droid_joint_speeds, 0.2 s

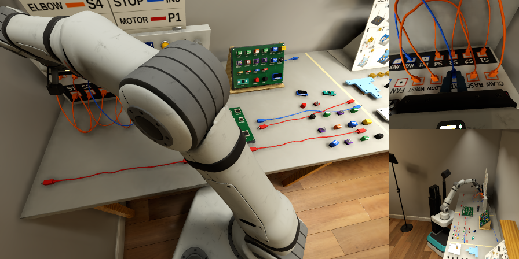R joints -79 32 67 -28 60 58, 280 670 160, 47 29 -83, -52 85 0, 11. Torso joints 278. Base. Head 21 56. Camera -10 176 498, 52 20 -83, 36 -93 0

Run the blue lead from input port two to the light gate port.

[0.04, 0.04, -0.09, 0.11, 0.08, -0.11, 1.00, 0.000, 0.000, 0.000, 0.00, 0.00, 0.00]
